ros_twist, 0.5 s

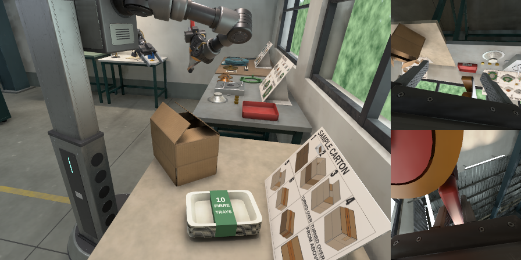R 582 -178 532, 74 60 31, -61 79 -8, 22. L 487 25 342, -3 -71 -70, 100 -4 0, 110. Base. Camera -626 -846 589, 79 42 -45, 47 -88 2

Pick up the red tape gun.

right_twist: {linear: {x: 0.000, y: -0.003, z: 0.000}, angular: {x: 0.00, y: 0.00, z: 0.00}}
right_gripper: {position: 0.000}
left_twist: {linear: {x: 0.000, y: -0.003, z: 0.001}, angular: {x: 0.00, y: 0.00, z: 0.00}}
left_gripper: {position: 0.110}
cmd_vel: {linear: {x: -0.010, y: 0.001}, angular: {z: -0.315}}
